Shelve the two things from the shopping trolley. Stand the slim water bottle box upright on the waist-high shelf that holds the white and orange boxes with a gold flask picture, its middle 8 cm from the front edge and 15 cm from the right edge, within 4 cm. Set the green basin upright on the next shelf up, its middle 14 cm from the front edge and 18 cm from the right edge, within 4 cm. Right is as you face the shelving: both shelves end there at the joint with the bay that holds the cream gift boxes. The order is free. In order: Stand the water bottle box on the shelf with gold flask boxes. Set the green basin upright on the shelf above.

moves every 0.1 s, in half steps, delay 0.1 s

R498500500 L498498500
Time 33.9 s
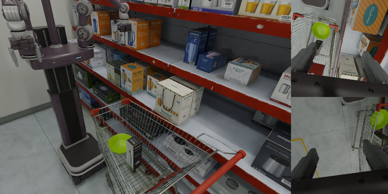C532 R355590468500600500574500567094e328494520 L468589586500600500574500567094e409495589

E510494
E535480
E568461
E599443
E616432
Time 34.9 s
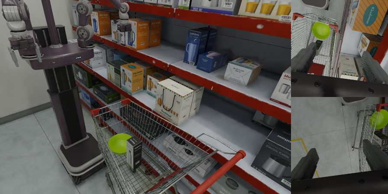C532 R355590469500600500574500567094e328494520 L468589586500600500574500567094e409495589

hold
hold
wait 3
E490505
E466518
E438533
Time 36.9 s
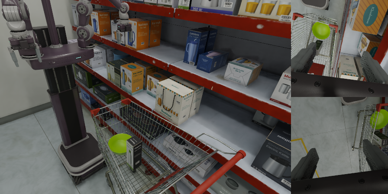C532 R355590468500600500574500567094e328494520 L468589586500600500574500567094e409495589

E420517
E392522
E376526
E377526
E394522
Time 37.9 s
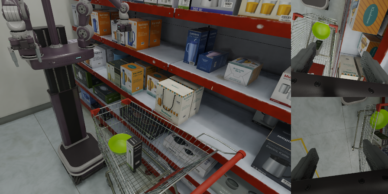C532 R355590468500600500574500567094e328494520 L468589586500600500574500567094e409495589

hold
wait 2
L500508490499500498500
L502516480498500497500
L502524470495500497500
L503534459493500495500
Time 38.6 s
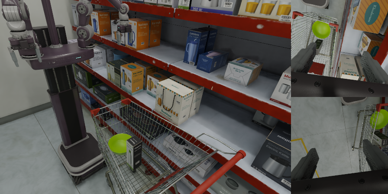C532 R355590469500600500574500567094e328494520 L468592583501600499574500567094e411496588

L506544447492500493500
L507550438491500492500
L506552437490500490500
L506552437490500490500
R498498501 L507550435488500492500
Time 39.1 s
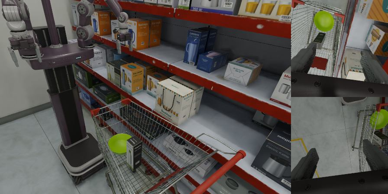C532 R355590468500600500574500567094e328494520 L470606567508599492574500567094e420499583

L507550435488500492500
L506552434490500490500
L506552434490500490500
L507552435488500492500
L509550434488502492500
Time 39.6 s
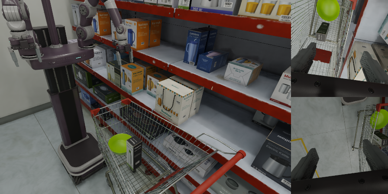C532 R355590468500600500574500567094e328494520 L473621549515597483574500567094e432507572

L507546435490502490500
L506546437490500490500
L507546438488500492500
L506548437488500492500
L506548437488500489500
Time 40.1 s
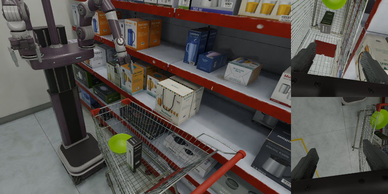C532 R355590468500600500574500567094e328494520 L475636531522594475574500567094e434523563

L505548435488500489500
L506548434488500492500
L506548434488502492500
L506548434490502490500
L506548437490500490500
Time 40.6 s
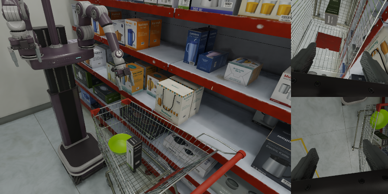C532 R355590468500600500574500567094e328494520 L477651513530589467575500567094e430544557

L506548437488500492500
L507548438488500492500
L506542447490500490500
L502534455491502492500
L501524466
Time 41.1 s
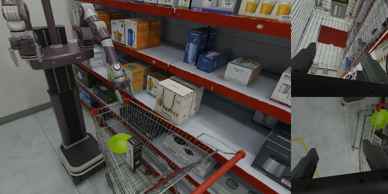C532 R355590468500600500574500567094e328494520 L479665496537584460574499567094e428564552

L503514478495500497500
L501506489
L500500497
hold
hold
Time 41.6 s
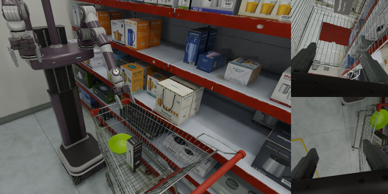C532 R355590468500600500574500567094e328494520 L480668492538582458574500567094e428569551

hold
hold
L498496501
L498496504
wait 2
L498498501
hold
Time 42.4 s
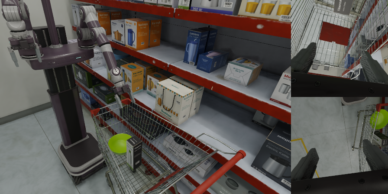C532 R355590468500600500574500567094e328494520 L480668492538582458574500567094e427568552

E508498
E532493
E565485
E596478
E617474
E622473
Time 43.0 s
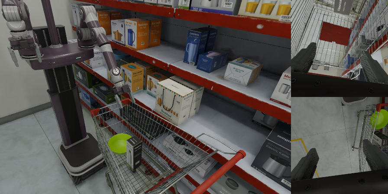C532 R355590468500600500574500567094e328494520 L480668492538582458574500567094e427568552

E609476
E581482
hold
hold
hold
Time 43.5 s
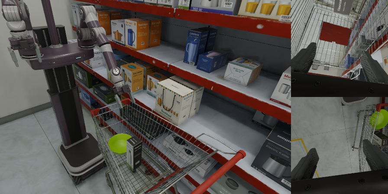C532 R355590468500600500574500567094e328494520 L480668492538582458574500567094e427568552

hold
hold
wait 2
R498500502
R498506502e500508498 L500506502e500510502
R498516502e500520500 L500516502e500522502
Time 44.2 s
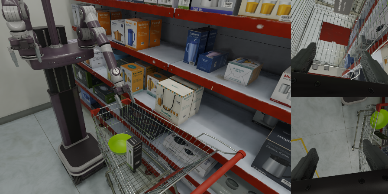C532 R355590468500600500574500567094e328495520 L480668492538582458574500567094e427569552

R500528502e500530500 L498526502e500530502
R500536502e500538500 L498536500e500538500
R498544502e500542498 L500544502e500548500
R498552502e503542494 L500550502e500554502
R498546504e502542496 L498546502e500548502
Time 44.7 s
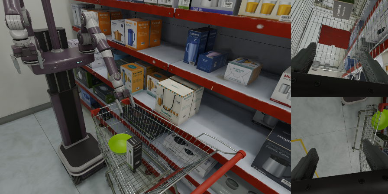C532 R355602468500600500574500567094e328506519 L480680492538582458574500567094e427581552

R500540504e500540500 L498540502e500544502
R500538504e500540500 L498536502e500540502
R498538502e500540500 L498538502e500540500
R498538502e500540500 L500540502e500542500
R498538502e500540500 L500538502e500540500
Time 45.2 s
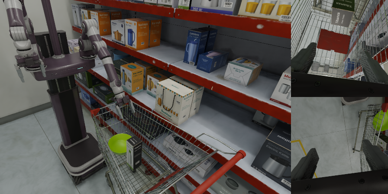C532 R355614468500600500574500567094e328517519 L480692492538582458575500567094e427593552

R500538502e500540500 L500536502e500538502
R500540502e500542498 L498540502e500542502
R498540502e500542500 L498540502e500542500
R498540502e500542500 L498540502e500542500
R498538502e500542500 L500538502e500540500
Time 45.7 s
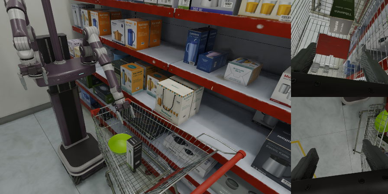C532 R355625468500600500574500567094e328528519 L480703492538582458575500567094e427604552

R500538502e500540500 L500538502e500540500
R500540502e500540500 L500538502e500542500
R498538502e500540500 L498538502e500540500
R498538502e500540500 L498538502e500540500
R500538502e500540500 L498538502e500540500
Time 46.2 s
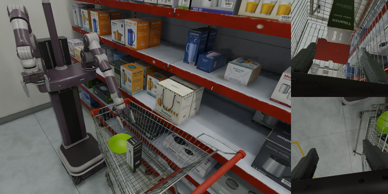C532 R355636468500600500574500567094e328540519 L480714492538582458575500567094e427615552

R500534502e500540502 L500534502e500536500
R498522502e497536508 L500522500e500524500
R498512502 L500510500
hold
hold
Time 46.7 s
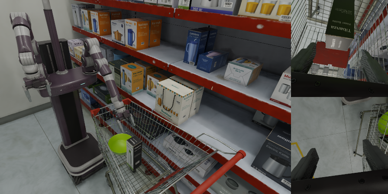C532 R355642468500600500574500567094e328547520 L480720492538582457575500567094e427621552

L498502502
hold
hold
L502506498
L507516493
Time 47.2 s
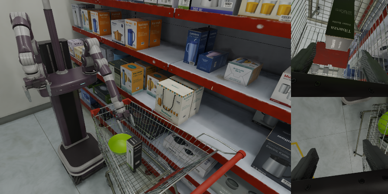C532 R355642468500600500574500567094e328547519 L480721492538582458575500567094e427622552

L512526485
L514532481
L516534482
L516532484
L512526487
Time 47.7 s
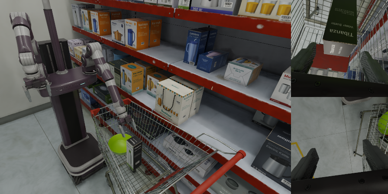C532 R355642468500600500574500567094e328547520 L484730487538582458574500567094e432631547

L507518491
hold
L500500500
L500498500
hold
L500500500
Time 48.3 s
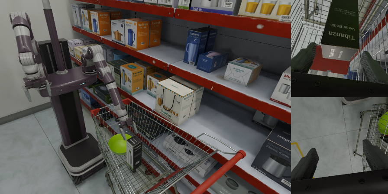C532 R355642468500600500574500567094e328547520 L486732485538582458575500567094e433634545

L502506498
L507514493
L512524487
L514530483
L516534484
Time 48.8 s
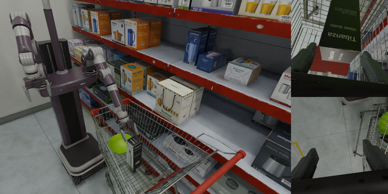C532 R355642468500600500574500567094e328547520 L488737483538582458574500567094e436639542

L516534484
L516532484
L516530486
L512524487
L507518491
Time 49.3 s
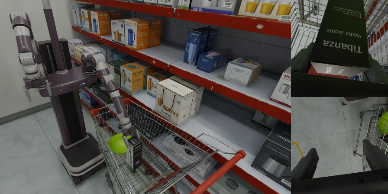C532 R355642468500600500574500567094e328547520 L492747478538582458574500567094e440648537

L504508496
hold
hold
hold
hold
L498498500498500500460
